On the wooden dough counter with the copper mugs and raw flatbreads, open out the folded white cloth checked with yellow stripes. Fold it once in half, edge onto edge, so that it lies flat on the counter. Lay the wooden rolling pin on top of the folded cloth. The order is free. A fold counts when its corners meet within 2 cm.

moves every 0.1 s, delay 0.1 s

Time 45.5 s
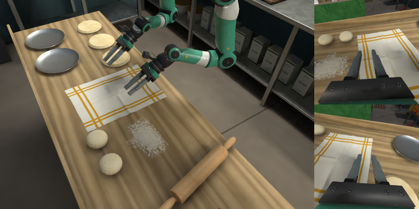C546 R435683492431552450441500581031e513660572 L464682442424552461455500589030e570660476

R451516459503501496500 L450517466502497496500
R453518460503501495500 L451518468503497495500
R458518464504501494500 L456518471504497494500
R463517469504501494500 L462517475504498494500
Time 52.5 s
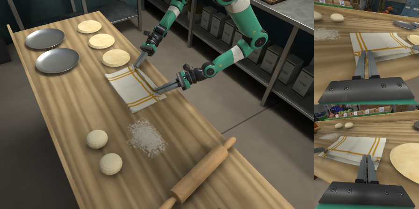C546 R471700508449535422423523560002e532644598 L500700462408535481472477593012e604643487

hold
R500500500500500500516 L500500500500500500514
hold
hold
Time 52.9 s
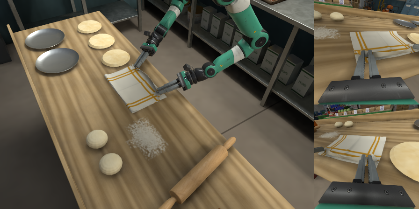C546 R471700509449536422423522560015e533644598 L500701462409536481472478593009e605642487

hold
hold
hold
R501500500500500500508 L500500500500500500509
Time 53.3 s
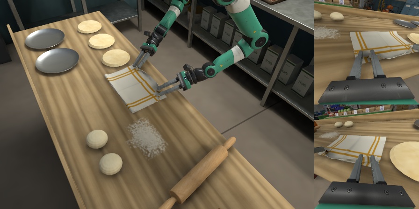C546 R471700509449536422423522560024e533644598 L500701462409536481472478593023e605642487

hold
R501499500 L500499500
R501495501 L501495501
R502490501500499500500 L503490502
